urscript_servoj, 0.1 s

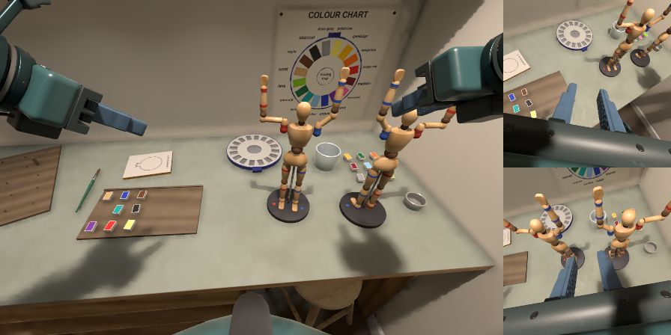R joints 99 68 -63 133 78 -91 58, 427 -244 391, 70 6 -71, 9 -100 0, 31. L joints 73 63 -36 134 87 -85 32, 404 180 380, 58 -41 -71, -58 -81 0, 32. Torso joints 411. Base. Head 0 41. Camera 113 0 547, 75 0 -66, 0 -100 0
servoj([1.7260, 1.1942, -1.0952, 2.3287, 1.3616, -1.5818, 1.0128]) # right
rq_move(184) # right
servoj([1.2777, 1.0980, -0.6255, 2.3377, 1.5242, -1.4906, 0.5569]) # left
rq_move(182) # left
set_torso([0.411])
set_base([0.000, 0.000, 0.0000])
set_head([-0.0017, 0.7197])

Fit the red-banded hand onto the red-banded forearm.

halt
